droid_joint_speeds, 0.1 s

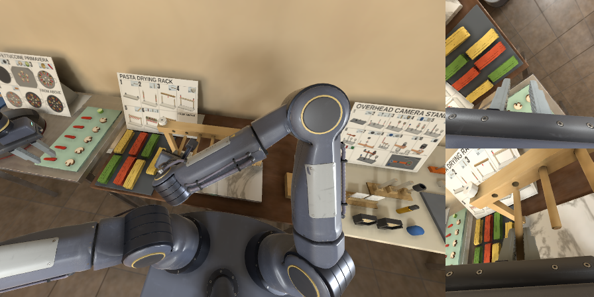R joints -38 54 49 111 -102 74 -30, 315 216 242, 71 32 -63, -3 -88 -48, 11. L joints -58 -43 -65 82 118 -105 -159, 212 599 303, 0 0 -100, -72 69 0, 30. Torso joints 531. Base. Camera 42 14 732, 55 9 -83, 16 -99 0

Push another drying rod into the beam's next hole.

[0.00, 0.00, 0.00, 0.00, 0.00, 0.00, 0.00, 1.00, 0.00, 0.00, 0.00, 0.00, 0.00, 0.00, 0.00, 0.73, 0.000, 0.000, 0.000, 0.00]
